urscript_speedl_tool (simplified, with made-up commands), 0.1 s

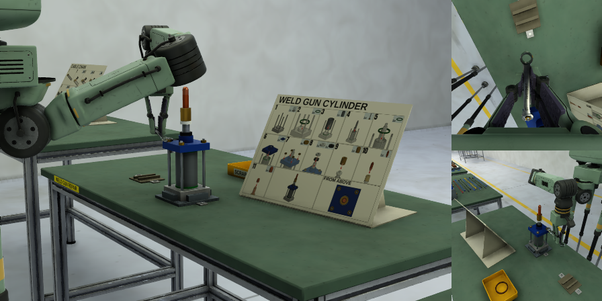R -191 234 1778, -1 100 0, 95 1 32, 12. Base. Camera 408, 0 17 99, 100 0 0

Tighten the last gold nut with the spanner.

speedl(in_tool([0.007, -0.006, 0.000, 0.00, 0.00, 0.00]), a=5)
rq_move(254)
set_base([0.000, 0.000, 0.00])
